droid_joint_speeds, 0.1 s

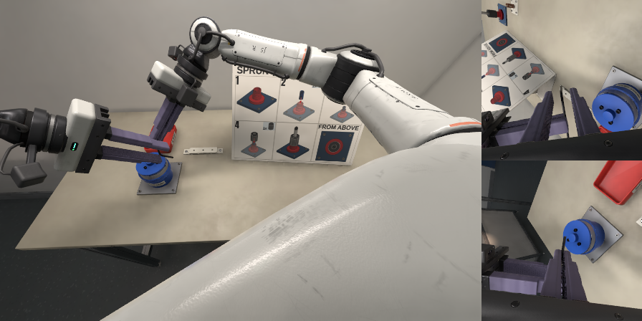R joints 81 34 -75 84 -65 68 -137, 510 -5 175, -7 70 -71, 0 -71 -71, 3. L joints 84 42 -83 102 -68 56 -127, 464 1 169, 1 -71 -71, 0 71 -71, 30. Torso joints 380. Base. Head -30 53. Camera 134 -37 491, 52 -30 -80, -50 -86 0

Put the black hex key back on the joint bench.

[0.00, 0.00, 0.00, 0.00, 0.00, 0.00, 0.00, 1.00, 0.12, 0.26, 0.18, 0.06, 0.23, 0.29, -0.10, 0.76, 0.000, 0.000, 0.000, 0.00, 0.00, 0.00]
